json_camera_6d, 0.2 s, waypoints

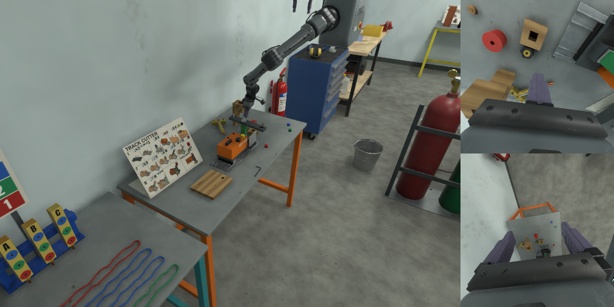R 492 -985 2029, 1 82 57, 84 30 -45, 94. L 105 -260 2005, -18 76 63, -41 52 -75, 0. Base. Camera 1079, -1 -82 -57
{"right": {"position": [0.492, -0.985, 2.029], "rotation": [0.547, -0.482, 0.684, 0.837, 0.305, -0.454], "gripper": 0.094}, "left": {"position": [0.105, -0.260, 2.005], "rotation": [0.896, 0.390, -0.212, -0.405, 0.524, -0.750], "gripper": 0.000}, "base": [0.000, 0.000, 0.000]}

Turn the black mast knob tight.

{"right": {"position": [0.492, -0.985, 2.029], "rotation": [0.547, -0.482, 0.684, 0.837, 0.305, -0.454], "gripper": 0.094}, "left": {"position": [0.111, -0.239, 2.045], "rotation": [0.878, 0.412, -0.244, -0.445, 0.513, -0.734], "gripper": 0.040}, "base": [0.000, 0.000, 0.000]}
